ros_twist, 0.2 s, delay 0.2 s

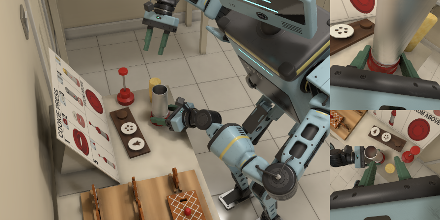R 433 -224 247, 51 30 -81, 51 -86 0, 44. L 466 -138 27, 37 -85 -37, -92 -40 -1, 67. Base. Camera 1039 791 1135, -38 -60 -71, -84 54 -1

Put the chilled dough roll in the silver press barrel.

right_twist: {linear: {x: -0.006, y: -0.010, z: -0.190}, angular: {x: 0.00, y: -0.01, z: 0.48}}
right_gripper: {position: 0.066}
left_twist: {linear: {x: 0.000, y: 0.000, z: 0.000}, angular: {x: 0.00, y: 0.00, z: 0.00}}
left_gripper: {position: 0.058}
cmd_vel: {linear: {x: 0.000, y: 0.000}, angular: {z: 0.00}}
